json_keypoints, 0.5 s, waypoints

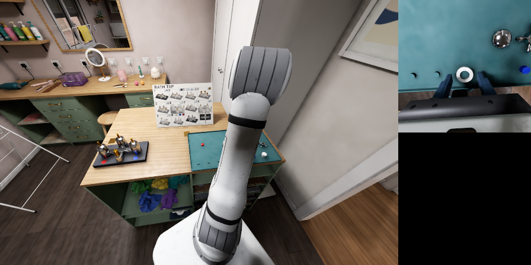R 303 -289 36, -1 0 -100, -37 -93 0, 54. Base. Head -31 43. Camera -5 107 657, 63 -38 -68, -51 -86 0
{"arm": {"points": [303.7, -289.6, 156.0, 316.5, -255.0, 36.0, 289.2, -323.6, 36.0]}, "base": [0.0, 0.0, 0.000], "head": [-0.539, 0.745]}

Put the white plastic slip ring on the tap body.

{"arm": {"points": [304.1, -289.6, 142.6, 312.0, -265.6, 22.6, 293.3, -312.9, 22.7]}, "base": [-0.1, 0.0, 0.000], "head": [-0.537, 0.745]}
